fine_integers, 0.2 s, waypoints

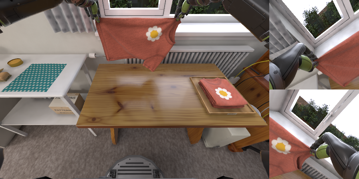R 708 -214 364, 47 8 -88, 87 13 47, 0, tips 16 37 125, 22 52 126, 6 52 127, -13 47 121, -27 49 110. L 706 178 360, 46 1 -89, -89 0 -46, 0, tips 16 -33 123, 21 -47 125, 5 -46 125, -12 -47 122, -28 -49 109. Base. Head 0 49. Camera 101 -1 512, 66 0 -75, 0 -100 0
70770,-21449,36440,18074,21098,5429,0,1649,3709,12467,2175,5169,12609,602,5234,12694,-1273,4669,12117,-2721,4880,10952,70612,17799,36005,-19503,19497,-4730,0,1589,-3257,12339,2082,-4700,12454,494,-4572,12468,-1212,-4677,12188,-2799,-4885,10926,0,0,0,-17,8512

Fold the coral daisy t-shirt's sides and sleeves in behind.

71330,-21477,38029,17886,21001,5603,3,2146,7974,9921,1807,2648,11336,486,3693,11812,-1273,4663,12118,-2713,4876,10952,71277,17772,37607,-19349,19343,-4949,0,2083,-7187,10332,1827,-2432,11213,501,-3521,11856,-1212,-4671,12188,-2792,-4881,10927,1,8,-1,-17,8507
